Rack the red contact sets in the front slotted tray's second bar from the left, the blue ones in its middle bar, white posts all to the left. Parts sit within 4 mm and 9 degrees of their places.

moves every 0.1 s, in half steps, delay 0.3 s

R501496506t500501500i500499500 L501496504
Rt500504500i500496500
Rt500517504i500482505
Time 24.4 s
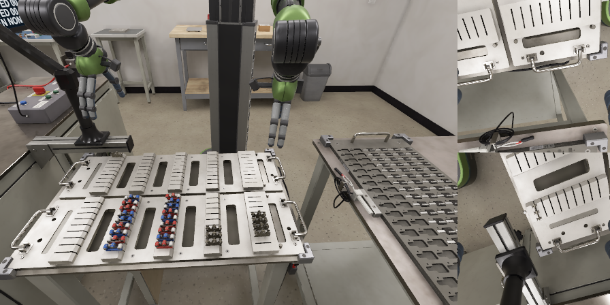C537 R409568402500600500479500402126t500425646i512574647m488574647e423482465 L533575381500600500521500598126t500575645i512426647m488426647e539489445

Rt500519504i500480505
Rt500519503i500481504
Rt500515500i500487501
Rt500512499i500491500
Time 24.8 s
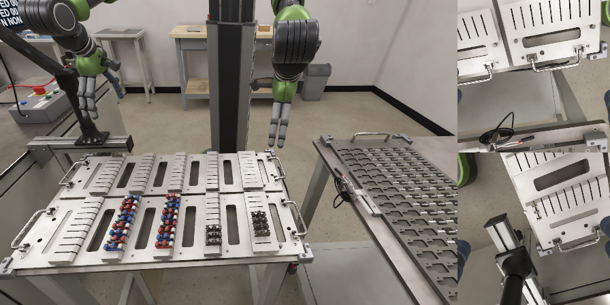C537 R409568402500600500479500402110t500439649i512560650m488574647e423482464 L533575381500600500521500598126t500575645i512426647m488426647e539488445

Rt500511498i500493499
Rt500511497i500493499
Rt500510497i500494499
Rt500506498i500494498
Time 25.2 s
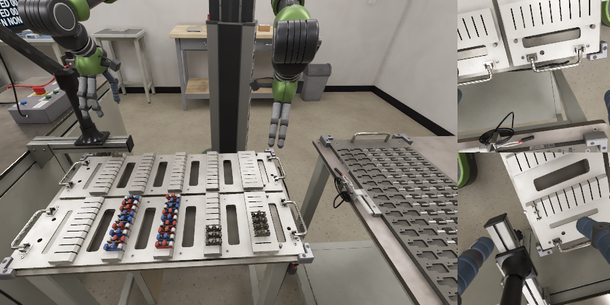C537 R409568402500600500479500402088t500455649i512546652m488574647e423482464 L533574381500600500521500598126t500575645i512426647m488426647e539488445

Ri500494498
Ri500494498
Ri500494498
Ri500496498
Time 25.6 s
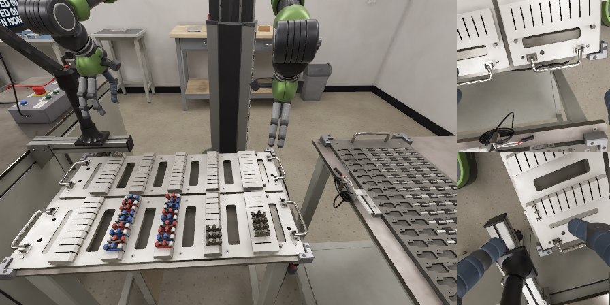C537 R409568402500600500479500402073t500466646i512537649m488574647e423482464 L533574381500600500521500598126t500575645i512426647m488426647e539488445

hold
hold
B505501504
B513502511
B523503518
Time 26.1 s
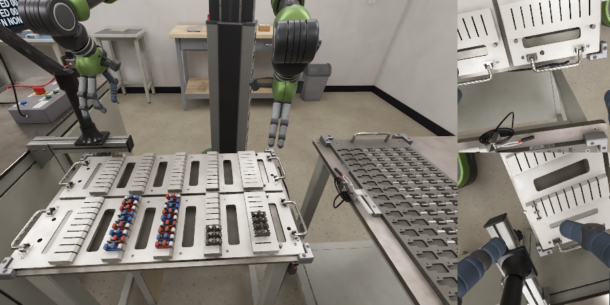C537 R409568402500600500479500402070t500466646i512531647m488574647e423482464 L533574381500600500521500598126t500575645i512426647m488426647e539488445

B530505524
B537506529
B542507534
B545508537
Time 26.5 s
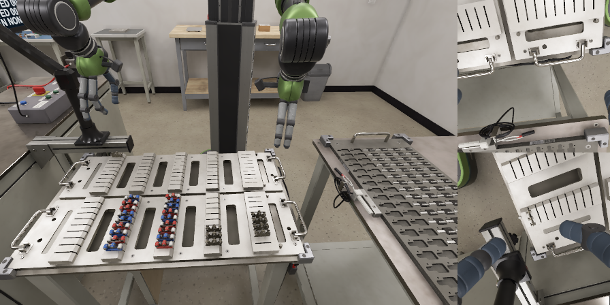C537 R414567393500600500483500402070t500466646i512531647m488574647e426481452 L538574377500600500517500598126t500575645i512426647m488426647e543487438

B546508538
L502496509 B546508537
B544508535
B540507532
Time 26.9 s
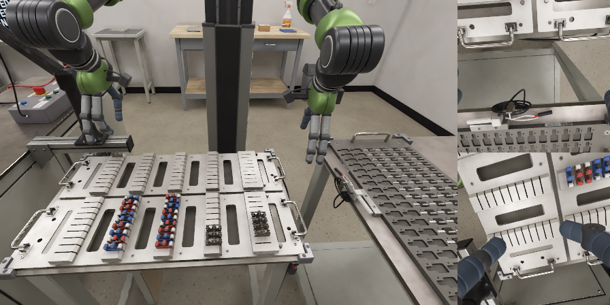C537 R430568366500600501493501400070t500466646i512531647m488574647e436481427 L555575363500600501507499600126t500575645i512426647m488426647e554488425

B534505528
B527504522
B519503515
B510502508
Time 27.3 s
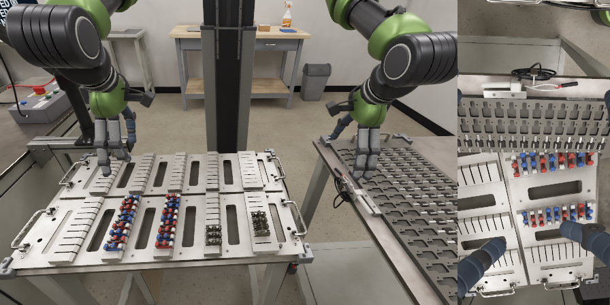C537 R448568342500600500503500400070t500466646i512531647m488574647e447482405 L573575351500600500497500600126t500575645i512426647m488426647e564489414

hold
hold
hold
hold
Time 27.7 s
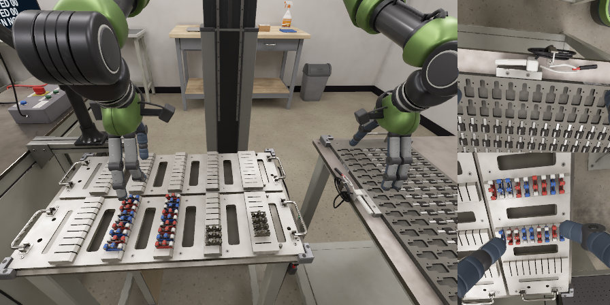C537 R456568333500600501506501400070t500466646i512531647m488574647e451483398 L580575347500600501494499600126t500575645i512426647m488426647e568489412

hold
hold
hold
hold
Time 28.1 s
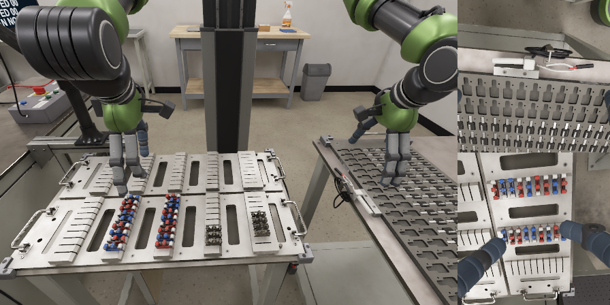C537 R455568335500600500506500400070t500466646i512531647m488574647e451481398 L580574348500600500494500600126t500575645i512426647m488426647e568488411

hold
hold
hold
hold
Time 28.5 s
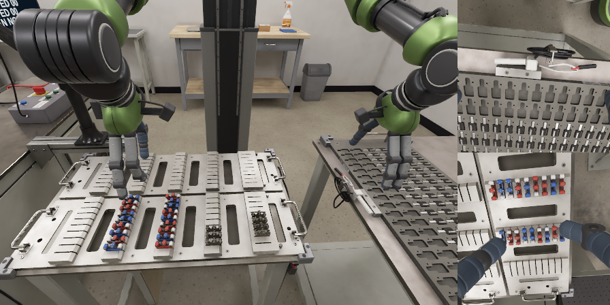C537 R456568334500600500506500400070t500466646i512531647m488574647e451482398 L580575348500600500494500600126t500575645i512426647m488426647e568489411

R499500504498504501500 L498496500496500499500
R498502501495510503500 L497492493494500499500
R496506499490518506500 L496488483486500499500
R493508494484528508500 L494480472478500497500
